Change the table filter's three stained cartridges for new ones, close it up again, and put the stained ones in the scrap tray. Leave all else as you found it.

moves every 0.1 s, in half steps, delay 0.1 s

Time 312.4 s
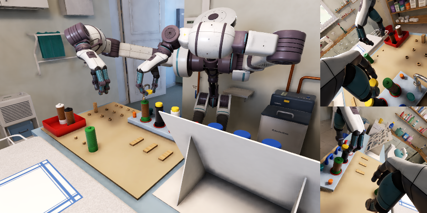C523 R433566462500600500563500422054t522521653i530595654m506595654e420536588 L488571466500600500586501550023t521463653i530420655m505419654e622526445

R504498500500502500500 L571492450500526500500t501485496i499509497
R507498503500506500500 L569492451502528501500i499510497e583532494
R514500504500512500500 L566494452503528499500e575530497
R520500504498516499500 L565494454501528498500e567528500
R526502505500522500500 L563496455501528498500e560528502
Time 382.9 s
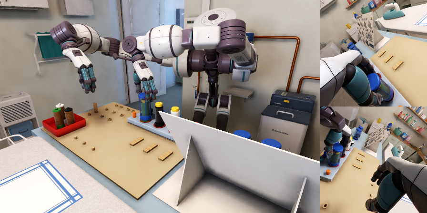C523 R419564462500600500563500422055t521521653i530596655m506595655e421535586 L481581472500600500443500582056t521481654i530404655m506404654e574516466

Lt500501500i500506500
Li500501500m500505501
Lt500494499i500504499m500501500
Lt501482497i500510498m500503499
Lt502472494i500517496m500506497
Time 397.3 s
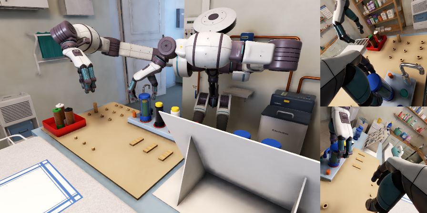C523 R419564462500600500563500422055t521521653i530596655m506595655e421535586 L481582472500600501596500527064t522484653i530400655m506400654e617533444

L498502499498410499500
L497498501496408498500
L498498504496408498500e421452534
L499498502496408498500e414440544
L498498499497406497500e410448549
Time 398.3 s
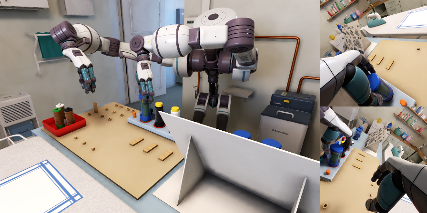C523 R419564462500600500563500422055t521521653i530596655m506595655e421535586 L481582472498600501460499592064t522484653i530400655m506400654e581515462

L498500499499470497500
L500500500499488497500
L502498501
hold
Lt500497500i500504500m500503500
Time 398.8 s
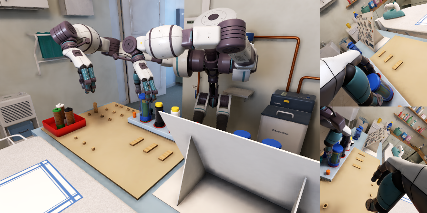C523 R419564462500600500563500422055t521521653i530596655m506595655e421535586 L481582472499600500442500582064t522484653i530400655m506400654e574516466

Lt500495500i500505500m500505500
Li500505500
Lt500496500i500505500m500505500
Lt500496500i500505500m500505500
Lt499496500i500501500
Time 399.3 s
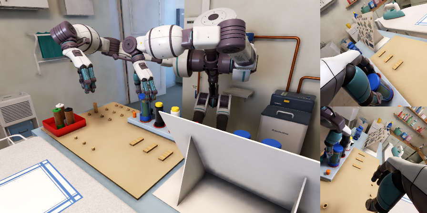C523 R419564462500600500563500422055t521521653i530596655m506595655e421535586 L481582472500600500442500582053t522479654i530407655m506407654e574516466

L500500500500504500500t499501500m500501501
L500502500500512500500t500490498i499507498m500502499
L500502500500520500500t501479496i499515497m500506498
L502502501500528500500t502471493i500519496m500509497
L502502501500538500500
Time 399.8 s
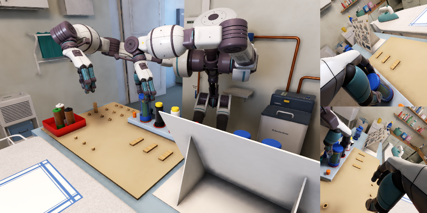C523 R419564462500600500563500422055t521521653i530596655m506595655e421535586 L481582472500600500452500588048t522477653i530408654m505409654e575516465

L502500501500548500500t501472494i500520496m501509498e537490483
L503500499502554501500e546490478
L503500499502558501500e554496475
L503500499502562501500e557502472
L503500499500562500500e561508469
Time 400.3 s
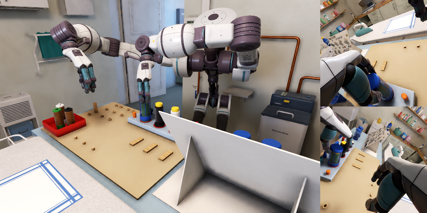C523 R419565462500600500563500422055t521521653i530596655m506595655e421535586 L481582472500600500498500600047t522476653i531409654m506409654e586514460

L503500499501562503500e563512468
L503500499501562503500e566520467
L503502497502562501500e563526468
L502500496502562501500e561530469
L502500496502562501500e560534471
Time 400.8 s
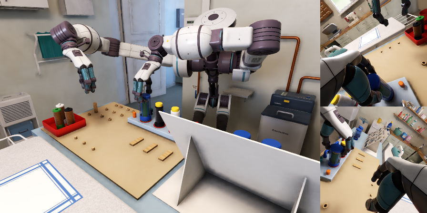C523 R419564462500600500563500422055t521521653i530596655m506595655e421535586 L481582472501600500554500584047t523477653i531409654m506410654e601517452

L503502497502562501500e557536474
L503502497502562501500e552542474
L502500496502562501500e544542477
L502502496504562502500e536544481
L502502496504562502500
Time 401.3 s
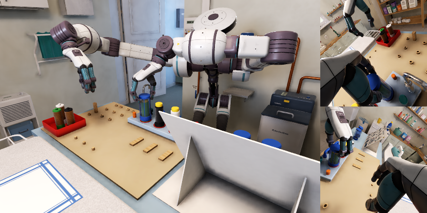C523 R419564462500600500563500422055t521521653i530596655m506595655e421535586 L481582472501600499592500540047t523477653i531409654m506410654e614526446

L502500496502562501500
L502500496502562501500
L500500496502562501500
L500500496502562501500e483554493
L500500496503560499500e473546497
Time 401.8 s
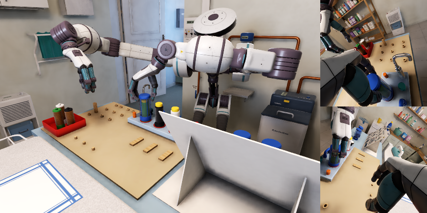C523 R419564462500600500563500422055t521521653i530596655m506595655e421535586 L481582472500600499598500482047t523477653i531409655m506410654e617541442

L500500496501558498500e465542500
L500500496500550500500e464536502
L500500496500542500500e468528504
L499500497501534498500e470518505
L497502497501524498500e474512504
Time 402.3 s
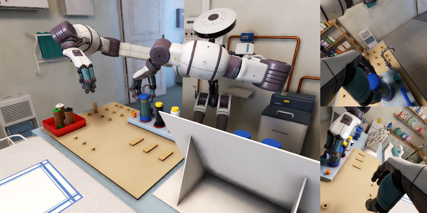C523 R419564462500600500563500422055t521521653i530596655m506595655e421535586 L481582472499600500579500439047t523476653i531409655m506410654e610551442

L497502497501514498500e483508504
Le492502503
hold
hold
hold
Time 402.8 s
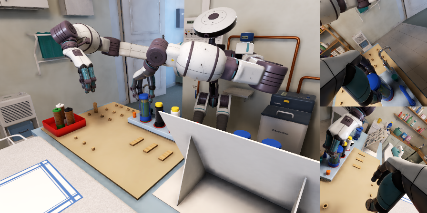C523 R419564462500600500563500422055t521521653i530596655m506595655e421535586 L481582472500600500573500432047t523476653i531409655m506410654e606553443

Lt499486498i499510499m500505499
Lt499500500i500501500m500501500
Lt500501500i500499500m500499500
L499502497
Lt500500499i500499500m500499500
Lt499500500i500499500m500498500
Lt499504500i500495500m500494500
Lt498507500i499492500m500492500
Lt498505500m500494500
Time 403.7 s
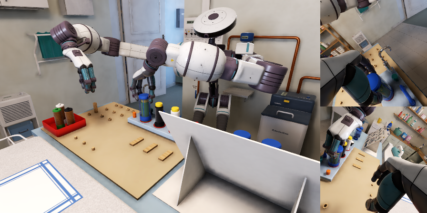C523 R419564462500600500563500422055t521521653i530596655m506595655e421535586 L481582472500600500574500432054t523480653i531405655m506406654e606553443

Lt499502500i499498500
hold
hold
L500500500500494500500
L500500500500480500500
L500500500500464500500
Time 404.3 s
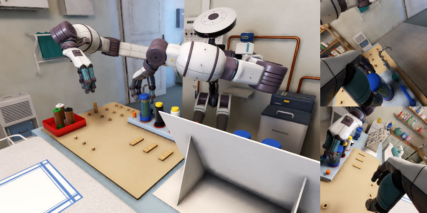C523 R419564462500600500563500422055t521521653i530596655m506595655e421535586 L481583472500600500575500434064t522484653i530400655m506400654e607553443

L500498500500448500500e539462495
L500496500499436502500e545446497
L501496503499430502500e540436502
L501498503499428502500e530434506
L502500501499428502500e515434511
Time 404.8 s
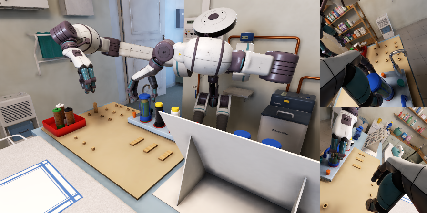C523 R419564462500600500563500422055t521521653i530596655m506595655e421535586 L481582472501600500598499478064t522484653i530400655m506400654e616541442

L502502501499428502500e501460509
L500500500499422502500e477502503
L498502499500414500500e456508505
L496496498498410499500e441478516
L497500503496408498500e428460526
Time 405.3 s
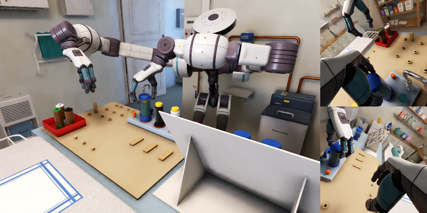C523 R419564462500600500563500422055t521521653i530596655m506595655e421535586 L481582472500600502587499549064t522484653i530400655m506400654e613534444

L497496503496408498500e420448536
L499500502496408498500e414442544
L497498501496408498500e410448549
L499500502497408497500e410452553
L501502503500408496500e413446563
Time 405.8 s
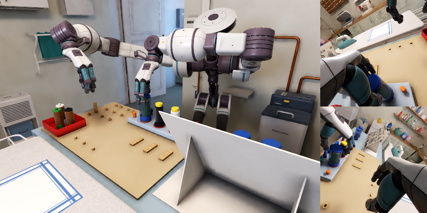C523 R419564462500600500563500422055t521521653i530596655m506595655e421535586 L481582472498600501518499598064t522484653i530400655m506400654e593522453

L499498502500408496500e418456561
L499498502497422497500e431486545
L500496500497446497500e452500527
L503500499500468496500
hold
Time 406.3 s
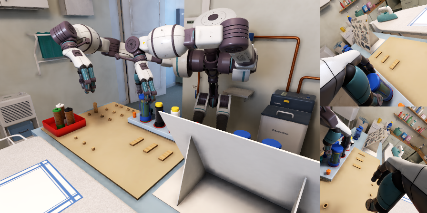C523 R419565462500600500563500422055t521521653i530596655m506595655e421535586 L481582472499600500447500585064t522484653i530400655m506400654e576516465

hold
hold
L499500502500500500500t499496500i500504500m500503500
Lt499494500i500505500m500505500
Li500505500m500505500
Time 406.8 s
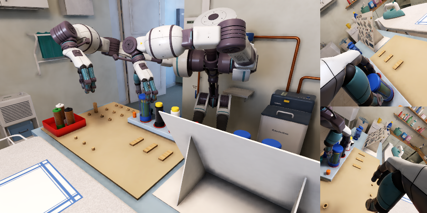C523 R419564462500600500563500422055t521521653i530596655m506595655e421535586 L481582472500600500442500582063t522484653i530401655m506401654e574516466

Lt500496500i500506500m500505500
Lt500501500i500506500m500505500
Li500506500m500505500
Li500501500m500505500
Lt501494499i500504499m500501499
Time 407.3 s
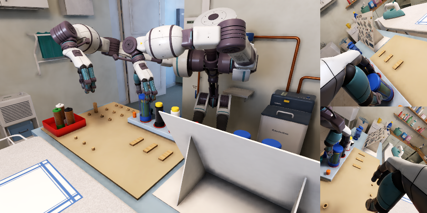C523 R419564462500600500563500422055t521521653i530596655m506595655e421535586 L481582472500600500442500582052t521481653i530408655m506409655e574516466

Lt501483498i499511498m500503499
Lt502473495i499518496m500507498
L498500499500504500500t502472494i499520495m500509497
L500500500500512500500t502471494i500521495m500510497
L500500500500520500500
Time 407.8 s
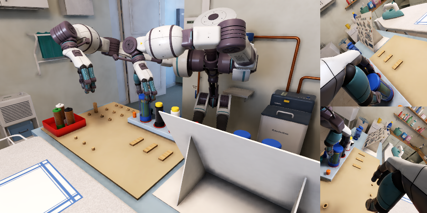C523 R419564462500600500563500422055t521521653i530596655m506595655e421535586 L481582472500600500444500583048t521477653i530409655m505410654e574516466

L499500502500528500500
L500500500500538500500
L502502501499548502500e540490482
L500502500499554502500e548490479
L500502500500558500500e551496476
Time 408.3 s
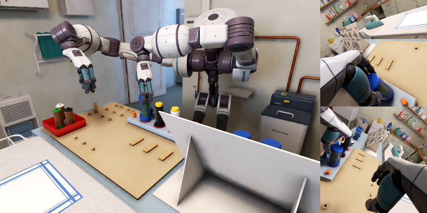C523 R419565462500600500563500422055t521521653i530596655m506595655e421535586 L481582472500600500476500597047t521477653i531410655m505410654e581514463

L500502500502560501500e556502471
L500502500502562501500e561508469
L503502499499562502500e561514469
L503500499499562502500e563520468
L501500498502562501500e563524470
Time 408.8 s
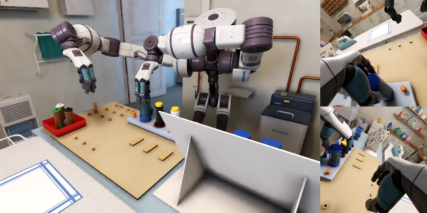C523 R419564462500600500563500422055t521521653i530596655m506595655e421535586 L481582472500600499534501594047t521477653i531410655m505410654e595515456

L503500499502560501500e560528471
L501500498502560501500e557532472
L501500498502562501500e555536473
L502500496501562503500e552542474
L502500496503562503500e544542477
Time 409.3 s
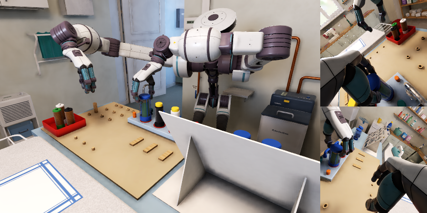C523 R419564462500600500563500422055t521521653i530596655m506595655e421536586 L481583472501600499580500560047t521478653i531410655m505411654e609522448

L501500498504562502500
L501502498502562501500
L501500498502562501500
L499500497502562501500
L499500497502560501500
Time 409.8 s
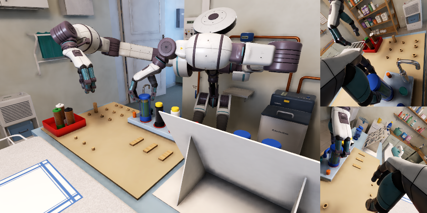C523 R419564462500600500563500422055t521521653i530596655m506595655e421535586 L481583472500600499600500505047t521478653i531410655m505411654e617534443

L499502497503560499500e485550494
L499502497503560499500e477546497
L499500497503558499500
L499500497503550499500
L501502498503542499500
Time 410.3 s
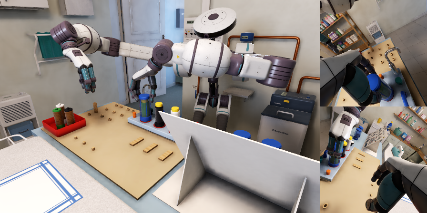C523 R419564462500600500563500422055t521521653i530596655m506595655e421535586 L481583472500600500587500451047t522478653i531410655m505411654e613548442

L501500498501532498500
L499500497501524498500
L499500497501516498500e486502503
hold
hold
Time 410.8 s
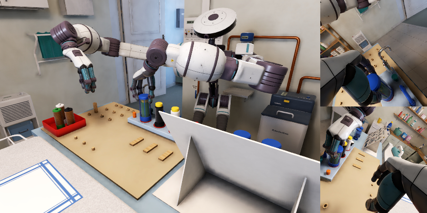C523 R419565462500600500563500422055t521521653i530596655m506595655e421535586 L481583472500600500573500432047t522477653i531410655m505411654e606553443

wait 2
Lt500485498i499511498m501504499
Lt501500500i500501500m500501500
Lt500501500i500499500m500499500
hold
Lt499500500i500499500m500499500
L500502500t500501500m500499500
Lt500505500i500496500m500495500
Lt499507500i499492500m500491500
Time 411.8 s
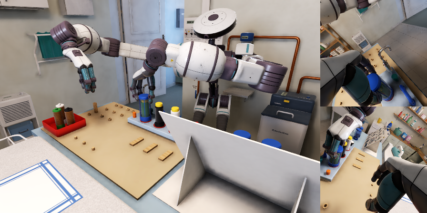C523 R419564462500600500563500422055t521521653i530596655m506595655e421535586 L481583472500600500573500432052t522480654i531407655m505409654e606553443

Lt499504499
Li499497499m501496500
Lt500499500i499500500
hold
L500500500500492500500
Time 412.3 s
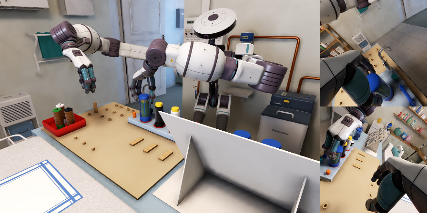C523 R419564462500600500563500422055t521521653i530596655m506595655e421535586 L481583472500600500573500432065t521485653i530400655m506400654e606553443

L498500499500480500500
L498498499499464502500
L500498500499448502500e544464495
L502500501500436500500e546448498
L502500501500430500500e540440502
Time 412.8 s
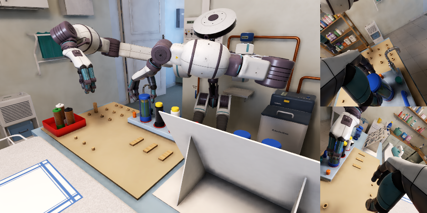C523 R419565462500600500563500422055t521521653i530596655m506595655e421536586 L481583472501600500591499459064t521484653i530400655m506400654e612548442

L500498500499428502500e530434506
L500502500499426502500e519434510
L500498500499426502500e502454510
L502500501497424501500e477502503
L499498502497416501500e456508505
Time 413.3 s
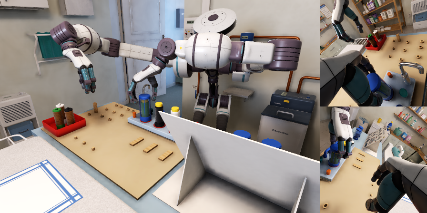C523 R419564462500600500563500422055t521521653i530596655m506595655e421536586 L481583472501600501596499526064t521484653i530400655m506400654e617533444

L499502502498408499500e441480516
L497498501498408499500e430456527
L497500503496408498500e421454534
L499500502496408498500e414442544
L500500500497408497500e411452547
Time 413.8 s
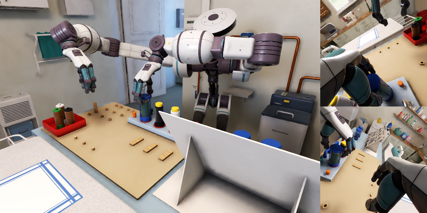C523 R419565462500600500563500422055t521521653i530596655m506595655e421535586 L481583472499600502543499590064t521484653i530400655m506400654e602528449

L500498500497408497500e410452553
L500502500497408497500e412454559
L500498500497408497500e417472554
L499498502499420497500e432498538
L500498500499444497500
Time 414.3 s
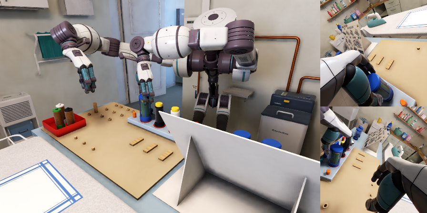C523 R419564462500600500563500422055t521521653i530596655m506595655e421535586 L481583472499600500460499592064t521484653i530400655m506400654e580517461

L500500500499470497500
L500500500499488497500
hold
hold
Lt500497500i500504500m500503500
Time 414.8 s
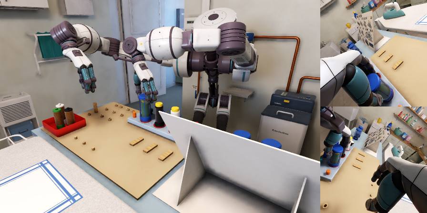C523 R419564462500600500563500422055t521521653i530596655m506595655e421535586 L481583472500600500442500582064t521484653i530400655m506400654e574519465

Lt500495500i500505500m500505500
Lt500495500i500505500
Lt500496500i500506500m500505501
Lt500496500i500506500m500504501
Lt500496500i500506500m500505500
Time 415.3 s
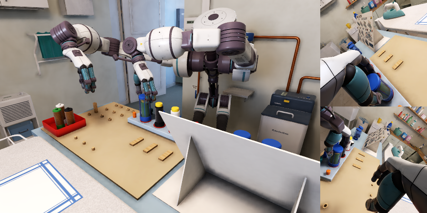C523 R419564462500600500563500422055t521521653i530596655m506595655e421535586 L481583472500600500442500582053t522479653i530407655m506406655e574519465

Lt500501500i500501500m500506500
Lm500506499
L499500502500504500500t500489498i500509498m500503499
L499502502500512500500t501477496i500516497m500505498
L499502502500520500500t502469493i500521495m500508497
L500500500500528500500t502471494m500509497
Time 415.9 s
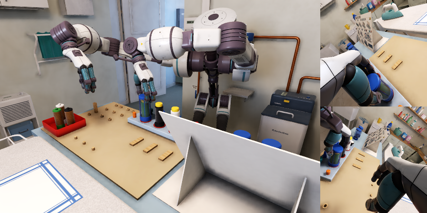C523 R419564462500600500563500422055t521521653i530596655m506595655e421535586 L481583472500600499446500584048t522478653i530409655m506410655e574518464

L500502500502538501500i499522495m500510497
L501502498502546501500e540490482
L500502500500554500500e545488480
L500502500500560500500e552496474
L500502500502562501500e557502472
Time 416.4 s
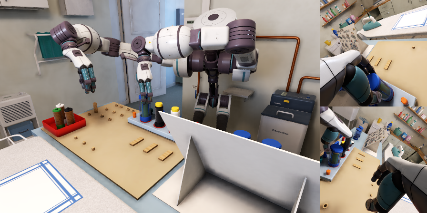C523 R419564462500600500563500422055t521521653i530596655m506595655e421535586 L481583472500600500481500598047t522477653i530409655m505411654e583516461

L502502501502562501500e560508471
L502500501501562503500e561514469
L500500500501560503500e563518470
L502500501501562503500e560524471
L503500499502562501500e560530471
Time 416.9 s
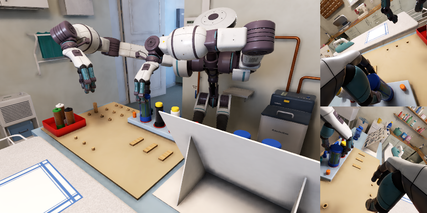C523 R419564462500600500563499422055t521521653i530596655m506595655e421535586 L481583472500600500539500592047t522477653i530410655m505411654e598518453

L503500499502562501500e557534472
L503500499502562501500t501471493e554536475
L503500499502562501500e549538477
L503500499502562501500e543542479
L501500498502562501500e536540482
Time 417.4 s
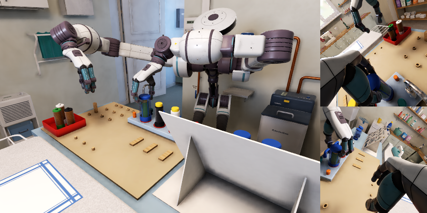C523 R419565462500600500563500422055t521521653i530596655m506595655e421535586 L481583472501600499584500555047t522477653i530409655m505411654e612527447

L502498496504560502500
L502498496504560502500
L502500496502562501500
L500500496503562499500
L500500496503562499500t499471493m501509497e483548495
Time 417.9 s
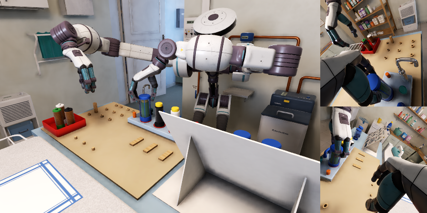C523 R419564462500600500563500422055t521521653i530596655m506595655e421535586 L481583472500600499600500499047t523477653i530409655m505411654e617539442

L500500496502560501500e475544498
L499500497500556500500e467542501
L500500496501550498500e466534503
L500500496501542498500
L498500495501532498500
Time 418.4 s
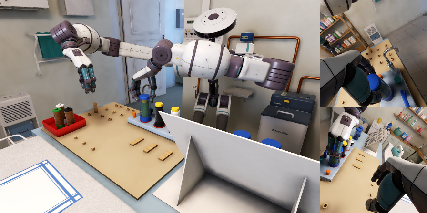C523 R419564462500600500563500422055t521521653i530596655m506595655e421535586 L481583472499600499585500447047t522477653i530409655m505411654e611551442

L498500495501524498500
L498500495501516498500
hold
hold
Lt499478495i499516496m501507498
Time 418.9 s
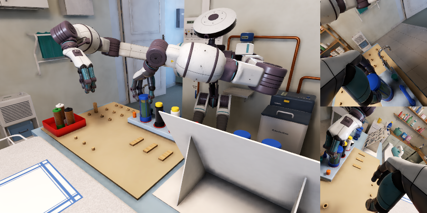C523 R419564462500600500563500422055t521521653i530596655m506595655e421535586 L481583472500600500573500431047t522477653i530409655m505411654e606554443

Lt500493499i500506499m500502499
Lt500501500i500499500m500499500
hold
Lt499500500
Lt499501500i499500500m500499500
Lt499503500i499498500m500497500
Lt499506500i499493500m500492500
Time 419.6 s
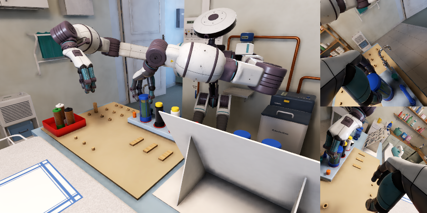C523 R419564462500600500563500422055t521521653i530596655m506595655e421535586 L481583472500600500573500431051t523479653i531407655m505409654e606554443

Lt499506500i499491499m500492500
Lt499503500i500494499
Li500499500
Lt500499500i500502500
L499500502500498500500
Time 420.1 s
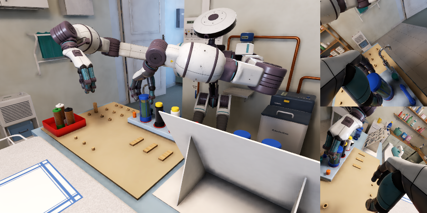C523 R419564462500600500563500422055t521521653i530596655m506595655e421535586 L481583471500600500573500432065t521485653i530399655m505400654e606554443

L499500502500486500500
L502500501500472500500e526482496
L503500499500456500500e537470494
L503500499500442500500e544458495
L500500500499432502500e542448498
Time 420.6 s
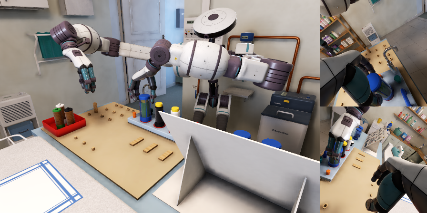C523 R419565462500600500563500422055t521521653i530596655m506595655e421535586 L481583472501600500588499453064t522484653i530400654m505400654e610550442

L500498500499428502500e538438503
L499498502499426502500e523434507
L500498500499426502500e509442510
L499500502499426502500e490484504
L499500502497420501500e467514501
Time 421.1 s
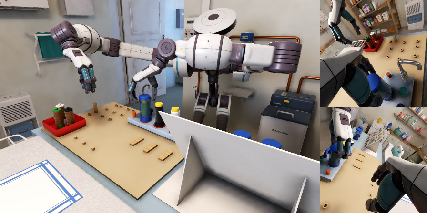C523 R419565462500600500563500422055t521521653i530596655m506595655e421535586 L481583472500600501598499520064t522484653i530400654m505400654e617535443

L500500500498412499500e448496511
L500502500498408499500e437466521
L499498502498408499500e427452530
L499500502496408498500e418442539
L500500500497408497500e411446545
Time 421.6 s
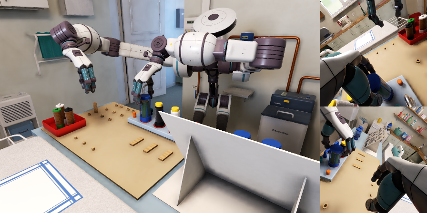C523 R419564462500600500563500422055t521521653i530596655m506595655e421535586 L481583472499600502551499586064t522484653i530400654m505400654e604531447

L498498499497408497500e409450551
L497500501497408497500e409440561
L499498502497406497500e413448561
L499496502497410497500e423480550
L499498502499434497500e440502533
